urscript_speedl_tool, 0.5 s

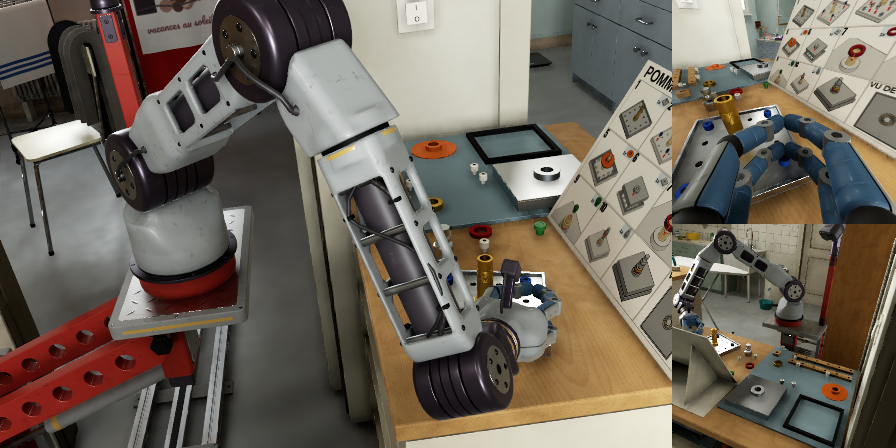R 195 537 705, 48 31 82, 87 0 -50, 0, tips 18 -6 146, 18 7 147, -18 6 147, -18 -6 147. Base. Camera 600, -5 48 87, 99 11 0

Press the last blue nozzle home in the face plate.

speedl(in_tool([-0.025, 0.000, 0.008, 0.00, 0.00, 0.00]), a=5)
rq_move(254)
set_thumb([0.000, 0.000, 0.000])
set_index([0.000, 0.000, 0.000])
set_middle([0.000, 0.000, 0.000])
set_ring([0.000, 0.000, 0.000])
set_base([0.000, 0.000, 0.000])
